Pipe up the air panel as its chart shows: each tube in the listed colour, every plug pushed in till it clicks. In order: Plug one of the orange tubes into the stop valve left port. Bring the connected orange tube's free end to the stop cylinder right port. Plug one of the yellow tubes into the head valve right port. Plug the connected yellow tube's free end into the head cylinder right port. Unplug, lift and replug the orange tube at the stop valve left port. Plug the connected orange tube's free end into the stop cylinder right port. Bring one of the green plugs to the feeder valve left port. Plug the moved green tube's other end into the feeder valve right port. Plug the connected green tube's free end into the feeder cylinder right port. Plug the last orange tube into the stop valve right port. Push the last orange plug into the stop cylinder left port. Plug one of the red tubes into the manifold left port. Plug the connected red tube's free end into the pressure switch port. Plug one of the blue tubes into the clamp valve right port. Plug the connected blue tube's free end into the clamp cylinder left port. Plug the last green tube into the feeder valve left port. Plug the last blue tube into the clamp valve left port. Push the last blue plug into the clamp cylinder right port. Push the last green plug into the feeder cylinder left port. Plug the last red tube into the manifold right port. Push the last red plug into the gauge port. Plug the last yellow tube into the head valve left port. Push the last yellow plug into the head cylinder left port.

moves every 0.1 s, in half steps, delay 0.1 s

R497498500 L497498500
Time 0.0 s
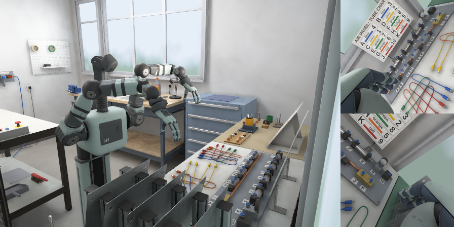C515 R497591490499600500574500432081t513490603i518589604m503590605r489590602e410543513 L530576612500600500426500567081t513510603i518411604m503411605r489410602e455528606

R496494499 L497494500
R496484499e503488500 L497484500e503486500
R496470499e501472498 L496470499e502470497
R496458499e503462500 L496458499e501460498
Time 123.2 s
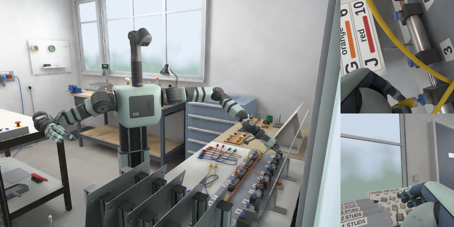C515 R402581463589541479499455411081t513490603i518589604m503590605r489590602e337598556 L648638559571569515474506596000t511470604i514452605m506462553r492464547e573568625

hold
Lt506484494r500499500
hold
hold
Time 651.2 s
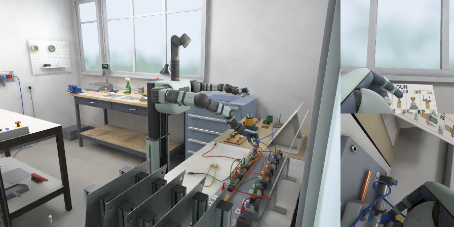C515 R627641583519568429598484511003t509527605i513548607m505538553r492536547e542571585 L642582694505541409412545516016t513481604i513440605m505464562r492467556e560579782

R494510498501500496500t503515496i502486495
Rt504516495i503483494m500500499
Rt505516495i503481493
Rt506517494i504479491r500500499
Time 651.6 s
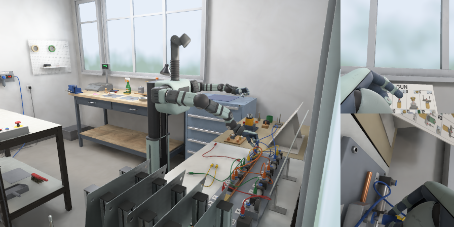C515 R627642583521567429598481511002t507529604i513549607m505538553r492536547e542572584 L642582694505541409412545516016t513481604i513440605m505464562r492467556e560579782

Rt506518493i502478490
Ri498481492
Rt509518494i502480492
hold
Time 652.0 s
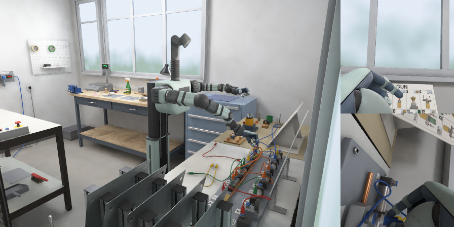C515 R627643583521567429598481511000t505529604i514547606m505538553r492536547e542572584 L642582694505541409412545516016t513481604i513440605m505464562r492467556e560579782

hold
hold
R494504498500500497500
R491508498
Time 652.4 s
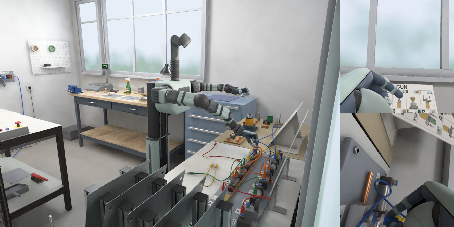C515 R627643583521567429598481511001t505529604i513547606m505538553r492536547e542572584 L642582694505541409412545516016t513481604i513440605m505464562r492467556e560579782

Rt510518494i504482492
hold
hold
hold
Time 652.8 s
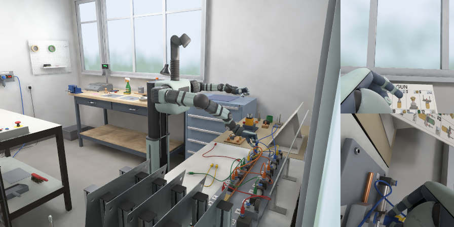C515 R627643583522567429597480511001t506529604i513548606m505538553r492536547e542572584 L642582694505541409412545516016t513481604i513440605m505464562r492467556e560579782

R497510498501500498500t510517495i503482493
R498512496501500496500
R497512498
Rt510514495
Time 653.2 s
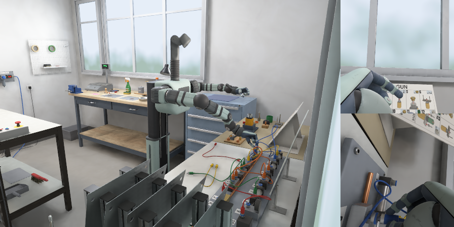C515 R627644583524566429597477511000t506532603i521544606m505538553r492536547e542572584 L642582694505541409412545516016t513481604i513440605m505464562r492467556e561579782

Rt507512496
Rt503502499i496499499m500500501r500500501
Rt503500500i497502500r500500502
R500500497t504496501i497505502m500499503r500499503
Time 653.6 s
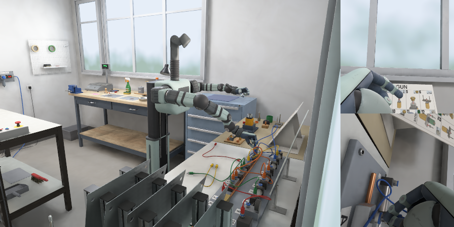C515 R626645583524567429597478511000t510537602i518536603m505538553r492536547e542573584 L642582694505541409412545516016t513481604i513440605m505464562r492467556e561579782

R499498502t504490502i497514503m500499506r500499504
R498498503t505485502i497521503m500499507r500500505
R499498504t505487502i497521503m500499506r500499505
Ri498516501m500500502r500499504
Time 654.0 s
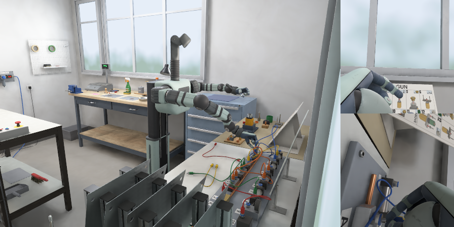C515 R626645584523567429597478511000t510528604i514544604m505536558r492535551e542573585 L642582694505541409412545516016t513481604i513440605m505464562r492467556e561579782

R496498502500500503500i499506500m500500502
R497492500499500512500i500502500
R499488502497500523500t500499500
R500488500497500528500
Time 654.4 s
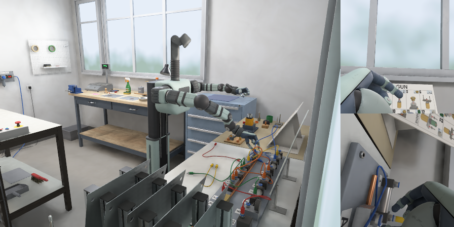C515 R627644584521567429598482511015t513521605i513559605m505536562r492534555e543573585 L642582694505541409412545516016t513481604i513440605m505464562r492467556e560579782

R499490502497500528500
R497492500498500519500
hold
hold
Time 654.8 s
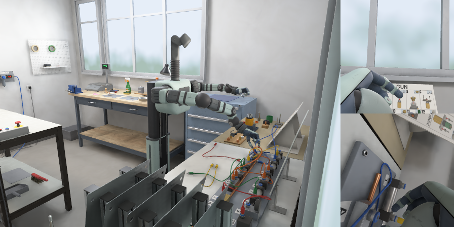C515 R627643585508568427599500512015t513520605i513559605m505536562r492534555e545571589 L642582694505541409412545516016t513481604i513440605m505464562r492467556e560579782

hold
hold
R499490504503486500500t500501500i500498500
R501482508504472501500
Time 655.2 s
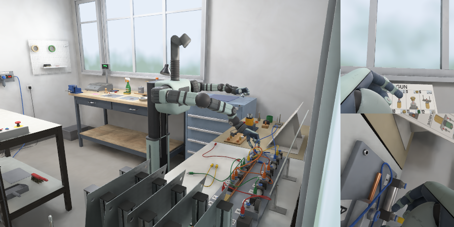C515 R626642585508568427599501512015t513520605i513559605m505536562r492534555e545571589 L642582694505541409412545516016t513481604i513440605m505464562r492467556e560579782

R503478510506466502500e480472464
R506482509508466503500e481480468
R510488507508466503500
R515492507506466502500
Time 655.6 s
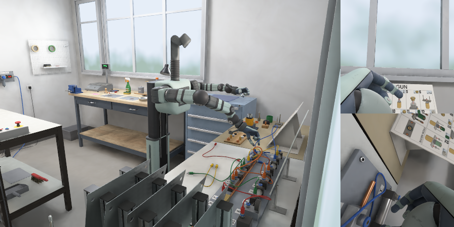C515 R629639587524572435593502537013t513521605i513557605m505536562r492534555e540564581 L642582694505541409412545516016t513481604i513440605m505464562r492467556e560578782

R516496505506466502500
R518498503506466502500
R517500501506466502500
R517500501508466503500
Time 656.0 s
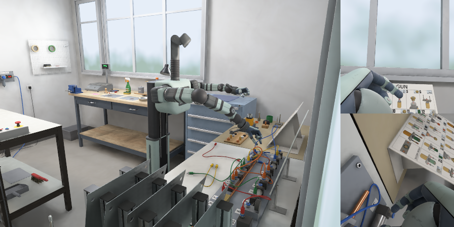C515 R633639589538576447580502560013t513521605i513557605m505536562r492534555e538564579 L642582694505541409412545516016t513481604i513440605m505464562r492467556e560578782

R517500501508466503500
R516500502506468502500
R507500500502480501500
R500498500
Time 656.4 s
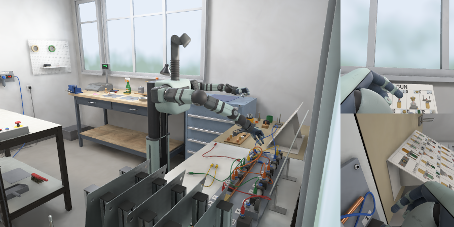C515 R637639589547578459565500576013t513521605i513557605m505536562r492534555e539566579 L642582694505541409412545516016t513481604i513440605m505464562r492467556e560578782

hold
hold
R501518496
R504538491
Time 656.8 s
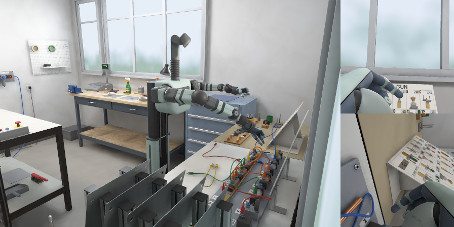C515 R638639589548579461563501578013t513521605i513557605m505536562r492534555e539566580 L642582694505541409412545516016t513481604i513440605m505464562r492467556e560578782

R507550490
R507552490
R504542495
R500524497
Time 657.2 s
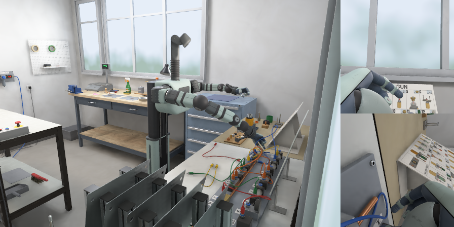C515 R640649587548579461563501578013t513521605i513557605m505536562r492534555e541575583 L642582694505541409412545516016t513481604i513440605m505464562r492467556e560578782

R497508498
R496502499
hold
hold
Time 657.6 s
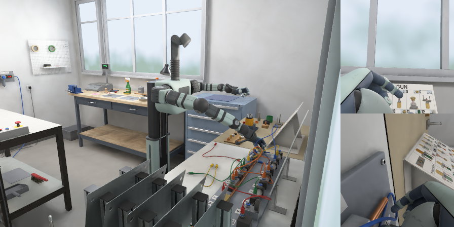C515 R640653587548579461563501578013t513521605i513557605m505536562r492534555e542578585 L642582694505541409412545516016t513481604i513440605m505464562r492467556e560578782

Rt500502500i500498500
Rt500505500i500495500
Ri500495500
Rt500505500i500494500
Rt500504500i501494500
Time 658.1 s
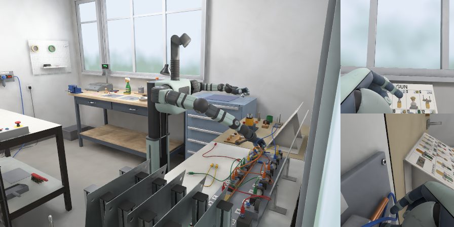C515 R640653587548579461563501578008t513525605i513554606m505536562r492534555e542578585 L642582694505541409412545516016t513481604i513440605m505464562r492467556e560578783

Rt500504500i501494500
Rt500505500i501494500
Rt499505500i500494500
Rt499505500i500494499
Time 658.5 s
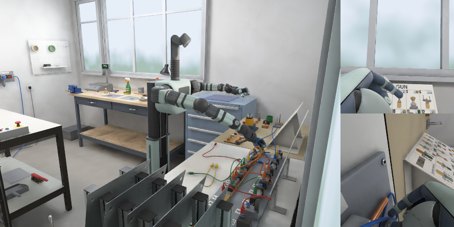C515 R640653587548579461563501578000t513530605i514546606m505536562r492534555e542578585 L642582694505541409412545516016t513481604i513440605m505464562r492467556e560578782

Rt500505500i501494499
Rt500506500i501494498
Rt500507499
hold
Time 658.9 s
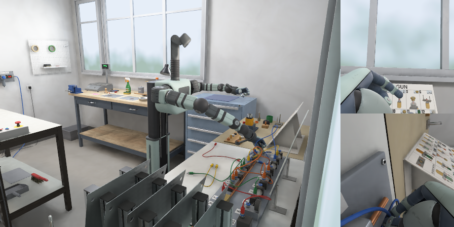C515 R640653587548579461563501578000t513532606i514543606m505536562r492534555e542578585 L642582694505541409412545516016t513481604i513440605m505464562r492467556e560578782

Rt501514495i502489496m500500499r500500499
Rt502520492i503483492m500500497r500500497
Rt502522491i504481491
Ri503481491m500500497
Rm500500497r500500498
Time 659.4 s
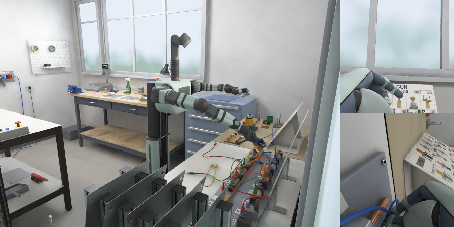C515 R640653587548579461563501578000t513534605i514542605m505536560r492534552e542578585 L642582694505541409412545516016t513481604i513440605m505464562r492467556e560578782

Rr500500498
Rm500500497r500500498
Rr500500498
R497496500m500500497r500501498
R498488503r500501498
R498474509r500501498e501490496
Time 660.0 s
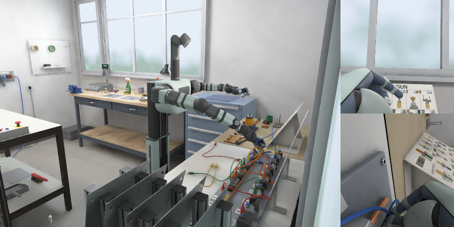C515 R641652587548579461563501578000t513534605i514543605m506536554r492535549e542577585 L642582694505541409412545516016t513481604i513440605m505464562r492467556e560578782

R498456516m500501499
R497440523m500501499r500501499
R493422532502498501500
R486410537502494501500m500501499
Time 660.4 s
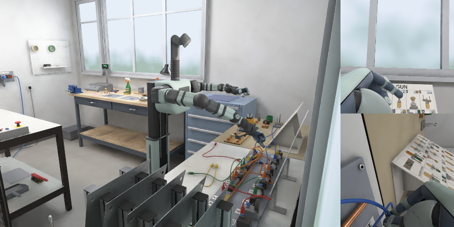C515 R641642591548579461563500578000t513534605i514543605m506537553r492536547e541571583 L642582694505541409412545516016t513481604i513440605m505464562r492467556e560578782

R478406539500486500500
R468408539500480500500e475436481
R461408538500480500500e469440479
R456408534500478500500
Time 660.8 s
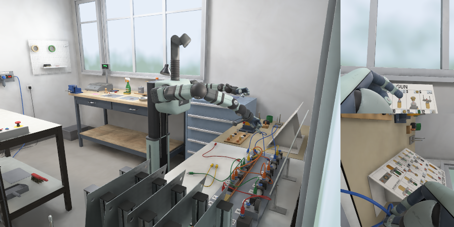C515 R636622600552579466554500584000t513534605i514542605m505538552r492536547e537556579 L642582694505541409412545516016t513481604i513440605m505464562r492467556e560578782

R451410531500478500500
R447412527500478500500
R440414522502478501500
R435416516502480501500
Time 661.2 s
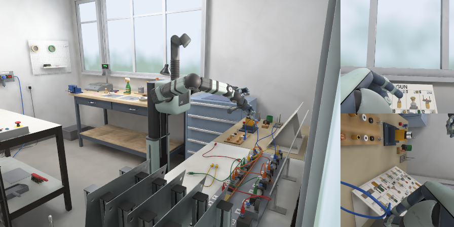C515 R626603607557579475540501592000t513534605i514542605m505538552r492536547e528542575 L642582694505541409412545516016t513481604i513440605m505464562r492467556e560578782

R431420508500480500500
R428420505500478500500e439464478
R428422505500478500500e440470479
R429424504500478500500
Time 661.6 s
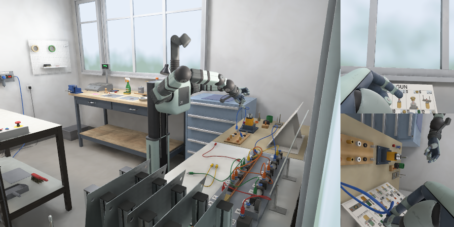C515 R611585610560579485525500597000t513534605i514542605m505538552r492536547e515531571 L642582694505541409412545516016t513481604i513440605m505464562r492467556e560578782

R435430503502480501500
R442438503502484501500
R458454503500488500500
R470468503500492500500
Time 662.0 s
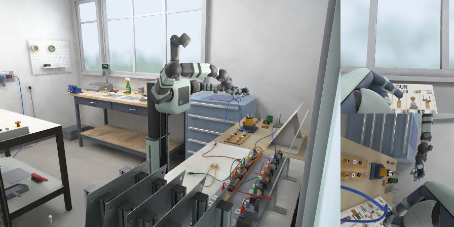C515 R598571611562579493511500599000t513534605i514542605m505538552r492536547e502525568 L642582694505541409412545516016t513481604i513440605m505464562r492467556e560578782

R484484501
R493494500500498500500
hold
hold
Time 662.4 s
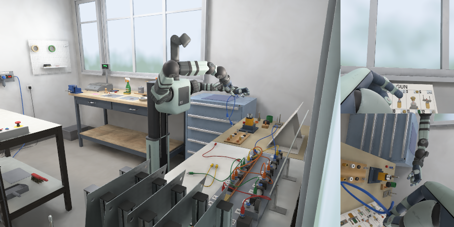C515 R596568611562579495508500600000t513534605i514542605m505538552r492536547e499524568 L642582694505541409412545516016t513481604i513440605m505464562r492467556e560578782

hold
hold
hold
hold
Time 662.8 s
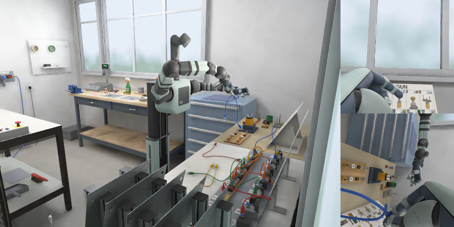C515 R596568611562579495508500600000t513534605i514542605m505538552r492536547e499524568 L642582694505541409412545516016t513481604i513440605m505464562r492467556e560578782

hold
hold
hold
hold
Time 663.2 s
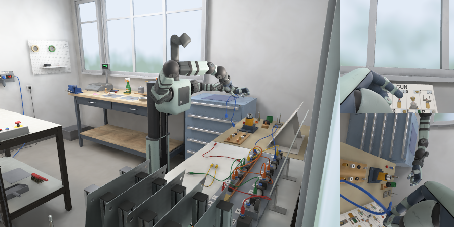C515 R596568611562579495508500600000t513534605i514542605m505538552r492536547e499524568 L642582694505541409412545516016t513481604i513440605m505464562r492467556e560578782

hold
hold
hold
hold
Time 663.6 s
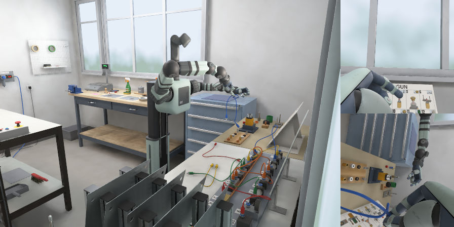C515 R596568611562579495508500600000t513534605i514542605m505538552r492536547e499524568 L642582694505541409412545516016t513481604i513440605m505464562r492467556e560578782

hold
hold
hold
hold
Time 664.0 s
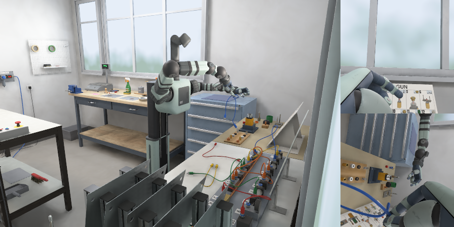C515 R596568611562579495508500600000t513534605i514542605m505538552r492536547e499524568 L642582694505541409412545516016t513481604i513440605m505464562r492467556e560578782

hold
hold
hold
hold
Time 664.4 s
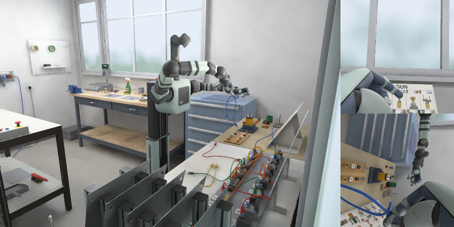C515 R596568611562579495508500600000t513534605i514542605m505538552r492536547e499524568 L642582694505541409412545516016t513481604i513440605m505464562r492467556e560578782

hold
hold
hold
hold
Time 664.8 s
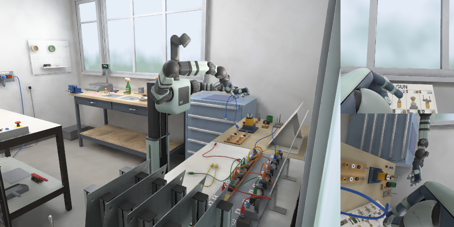C515 R596568611562579495508500600000t513534605i514542605m505538552r492536547e499524568 L642582694505541409412545516016t513481604i513440605m505464562r492467556e560578782

hold
hold
hold
hold
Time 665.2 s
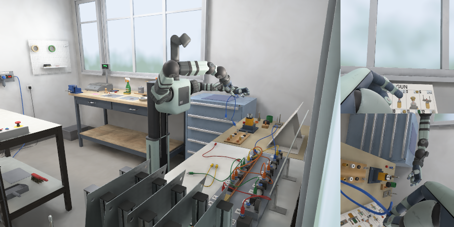C515 R596568611562579495508500600000t513534605i514542605m505538552r492536547e499524568 L642582694505541409412545516016t513481604i513440605m505464562r492467556e560578782

hold
hold
hold
hold
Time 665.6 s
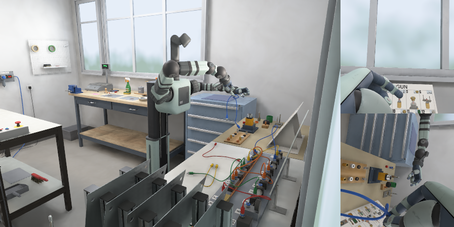C515 R596568611562579495508500600000t513534605i514542605m505538552r492536547e499524568 L642582694505541409412545516016t513481604i513440605m505464562r492467556e560578782

hold
hold
hold
hold
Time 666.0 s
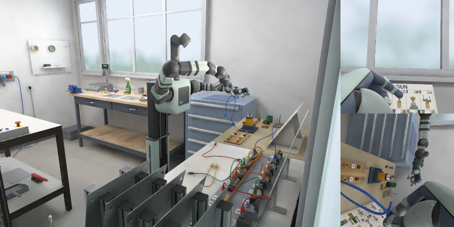C515 R596568611562579495508500600000t513534605i514542605m505538552r492536547e499524568 L642582694505541409412545516016t513481604i513440605m505464562r492467556e560578782

hold
hold
hold
hold
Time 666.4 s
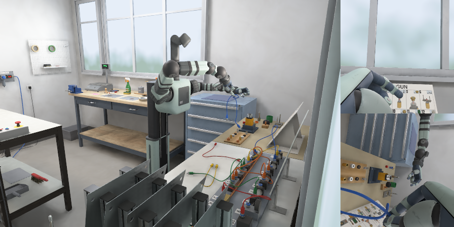C515 R596568611562579495508500600000t513534605i514542605m505538552r492536547e499524568 L642582694505541409412545516016t513481604i513440605m505464562r492467556e560578782

hold
hold
hold
hold
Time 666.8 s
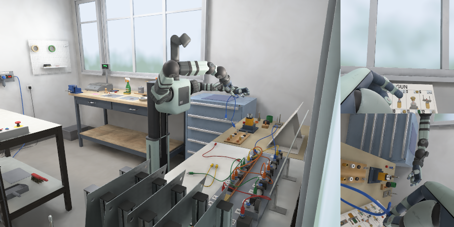C515 R596568611562579495508500600000t513534605i514542605m505538552r492536547e499524568 L642582694505541409412545516016t513481604i513440605m505464562r492467556e560578782

hold
hold
hold
hold
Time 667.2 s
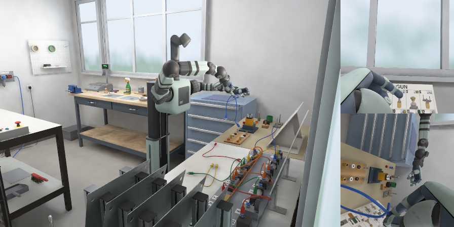C515 R596568611562579495508500600000t513534605i514542605m505538552r492536547e499524568 L642582694505541409412545516016t513481604i513440605m505464562r492467556e560578782

hold
hold
hold
hold
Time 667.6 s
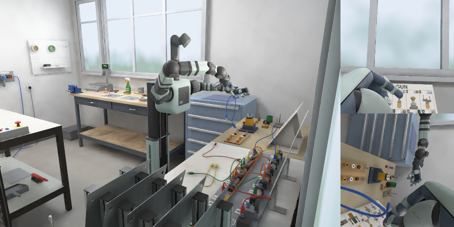C515 R596568611562579495508500600000t513534605i514542605m505538552r492536547e499524568 L642582694505541409412545516016t513481604i513440605m505464562r492467556e560578782

hold
hold
hold
hold
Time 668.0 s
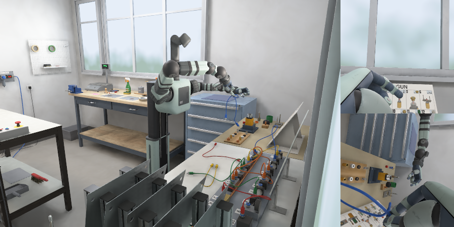C515 R596568611562579495508500600000t513534605i514542605m505538552r492536547e499524568 L642582694505541409412545516016t513481604i513440605m505464562r492467556e560578782

hold
hold
hold
hold
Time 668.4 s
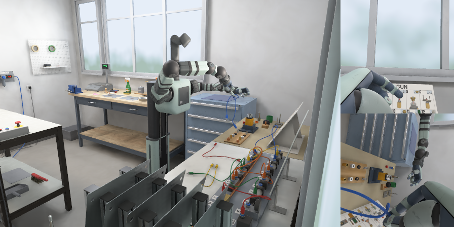C515 R596568611562579495508500600000t513534605i514542605m505538552r492536547e499524568 L642582694505541409412545516016t513481604i513440605m505464562r492467556e560578782

R503514500500498503500
R512530501499498504500
R525550504501498506500
R532564504500496507500
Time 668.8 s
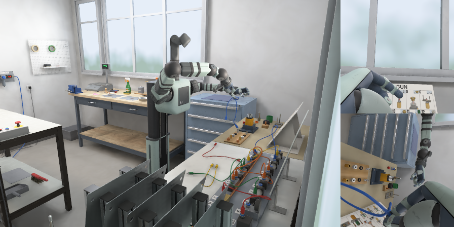C515 R598573611560580495507500600000t513534605i514542605m505538552r492536547e501525568 L642582694505541409412545516016t513481604i513440605m505464562r492467556e560578782

R534580505498494509500e561534506
R527588508500492510500
R501586506500494510500
R472578501498494509500
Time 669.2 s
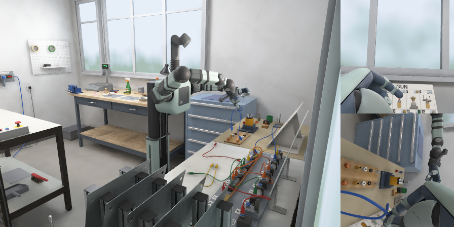C515 R604591613554584498502501600000t513534605i514542605m505538552r492536547e513531569 L643582694505541409412545516016t513481604i513440605m505464562r492467556e560578782

R441572498500494510500
R424568497500494510500
R418568495500492510500
R422568493499492512500e475522476
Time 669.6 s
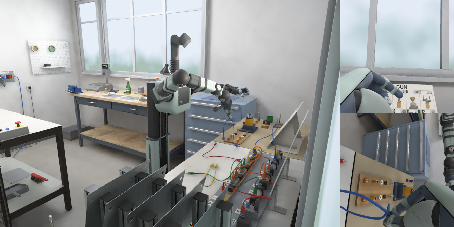C515 R592607613547588500498501600000t513534605i514542605m505538552r492536547e512536566 L642582694505541409412545516016t513481604i513440605m505464562r492467556e560578782

R431572482499494512500e480530477
R441576468499494512500
R458578450500492513500
R470578437500492513500
